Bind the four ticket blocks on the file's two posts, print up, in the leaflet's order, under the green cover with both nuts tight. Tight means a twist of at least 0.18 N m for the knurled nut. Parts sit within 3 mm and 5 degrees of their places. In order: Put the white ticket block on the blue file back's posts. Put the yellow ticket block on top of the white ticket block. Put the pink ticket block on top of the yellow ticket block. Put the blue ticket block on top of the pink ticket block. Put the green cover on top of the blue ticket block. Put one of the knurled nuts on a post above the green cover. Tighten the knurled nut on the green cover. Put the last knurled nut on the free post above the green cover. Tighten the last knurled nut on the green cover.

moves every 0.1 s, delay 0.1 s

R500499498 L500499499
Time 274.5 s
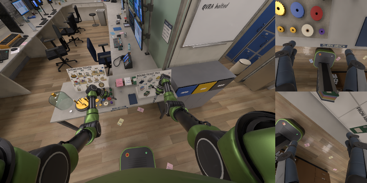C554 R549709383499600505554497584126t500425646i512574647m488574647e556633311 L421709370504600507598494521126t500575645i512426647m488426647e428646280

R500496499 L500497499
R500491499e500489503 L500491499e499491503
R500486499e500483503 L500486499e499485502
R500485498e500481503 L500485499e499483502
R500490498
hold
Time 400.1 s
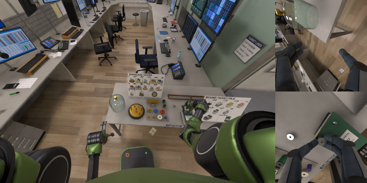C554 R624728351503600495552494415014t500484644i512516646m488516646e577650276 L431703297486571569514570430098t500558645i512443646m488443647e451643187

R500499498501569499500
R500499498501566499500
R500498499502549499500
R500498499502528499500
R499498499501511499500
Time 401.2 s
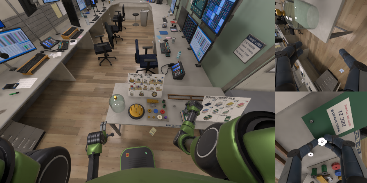C554 R624728351498600496462496408015t500484644i512516646m488516646e567654269 L431703297486571569513570430098t500558645i512443646m488443647e451643187

R499496499500472500500t500498500i500502500m500502500
R498496499499455500500t500497500i500504500m500504500
R498496499500442500500t500495500i500506500m500507500
R498498499500434500500t500490500i500509500m500511500
R499499500501431500500i500507500m500508500
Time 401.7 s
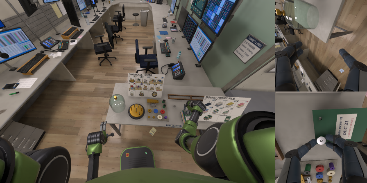C554 R624727350501600495512495401026t500478645i512521646m488521646e570654270 L431703297486571569514570430098t500558645i512443646m488443647e452643187

R499500500501431500500
R498500499500431501500m500501500
R498500498500431501500t500500501i500501501
R498500498499435501500
R498499498500453501500
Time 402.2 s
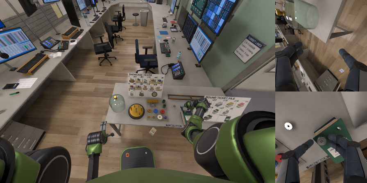C554 R623728350505600498589495455039t500471645i512528646m488528646e580648280 L431703297486571569514570430098t500558645i512443646m488443647e451643187

R498499499500474501500
hold
R499499498
hold
hold
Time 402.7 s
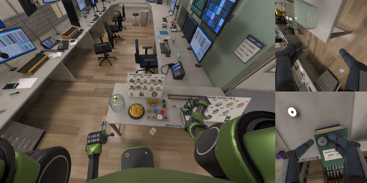C554 R623728350504600500599496485039t500471646i512528647m488528646e584644285 L431703297486571569513570430098t500558645i512443646m488443647e451643187

hold
R500499498499500499500t500505500i500495500m500496501
Rt500513500i500487500m500489501
R499499497499501499500m500488500
Rt500511500i500488500m500488500
R499499498500503500500t500508497i500494498m500493498
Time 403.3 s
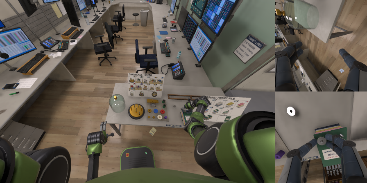C554 R623728350505600499599495485019t500482646i512518647m488518647e584644285 L431703297486571569514570430098t500558645i512443646m488443647e451643187

R499500499500506500500t500517491i500486493m500488494
R499500499500516500500t500524487i500480491m500483492
R499500499500526500500t500519491i500484493m500487494
R499499499500534500500t500521490i500482493m500484494
R499499499501537500500t500523488i500479491m500482492
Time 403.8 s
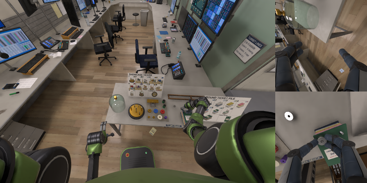C554 R623728350505600498595495471015t500484644i512517646m488516646e583645283 L431703297486571569514570430098t500558645i512443646m488443647e451643186

R499499499501538500500t500526486i500477490m500480491
R500499499501538500500
R500499499500538500500
R500499499500538500500
R500498499501538499500
